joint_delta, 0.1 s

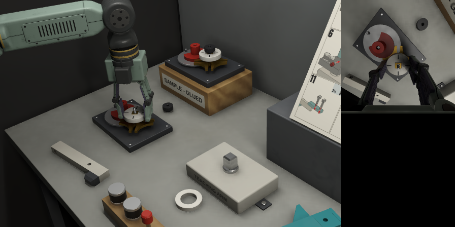R joints -61 100 87 104 80 90 -70, 713 69 62, 0 0 -100, 45 -89 0, 54. Torso joints 619. Base. Camera 12 -597 664, 66 52 -54, 57 -82 -10

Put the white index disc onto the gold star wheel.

R500500500500500500500513
